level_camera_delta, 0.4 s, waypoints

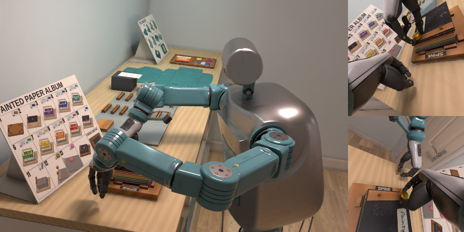R -102 628 1218, 0 100 0, -70 0 -72, 14, tips 13 26 124, 17 67 125, 7 45 66. L -156 670 1107, 0 100 0, 51 0 -86, 10, tips 15 -34 125, 21 -59 125, 4 -59 125. Base. Camera 717, 3 35 93, 100 -9 0

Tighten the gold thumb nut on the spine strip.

R500499500500500500486t489511500i511489499m500500502 L500500500500500500501t500501500i500500500m500500500
